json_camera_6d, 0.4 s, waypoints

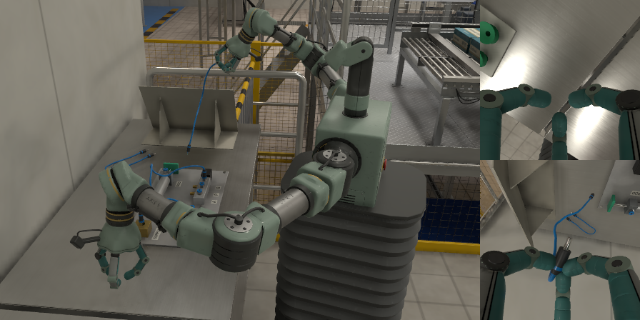R -65 -352 1790, -54 60 59, -51 32 -80, 7, tips 0 -14 132, 4 9 132, -8 9 131. L -273 271 1051, -9 94 32, -86 -24 45, 23, tips 0 19 132, 17 -10 133, -16 -10 133. Base. Camera 912, 0 -89 -46
{"right": {"position": [-0.065, -0.352, 1.790], "rotation": [0.673, 0.728, -0.132, -0.507, 0.324, -0.798], "gripper": 0.007, "thumb": [0.000, -0.014, 0.132], "index": [0.004, 0.009, 0.132], "middle": [-0.008, 0.009, 0.131]}, "left": {"position": [-0.273, 0.271, 1.051], "rotation": [-0.496, 0.236, -0.836, -0.863, -0.238, 0.445], "gripper": 0.023, "thumb": [0.000, 0.019, 0.132], "index": [0.017, -0.010, 0.133], "middle": [-0.016, -0.010, 0.133]}, "base": [0.000, 0.000, 0.000]}

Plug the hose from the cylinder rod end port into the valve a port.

{"right": {"position": [-0.065, -0.352, 1.791], "rotation": [0.667, 0.732, -0.139, -0.517, 0.321, -0.794], "gripper": 0.004, "thumb": [0.000, 0.004, 0.119], "index": [-0.012, -0.007, 0.112], "middle": [0.010, -0.006, 0.113]}, "left": {"position": [-0.273, 0.271, 1.051], "rotation": [-0.497, 0.242, -0.833, -0.863, -0.239, 0.445], "gripper": 0.023, "thumb": [0.000, 0.020, 0.132], "index": [0.017, -0.010, 0.133], "middle": [-0.016, -0.010, 0.132]}, "base": [0.000, 0.000, -0.001]}
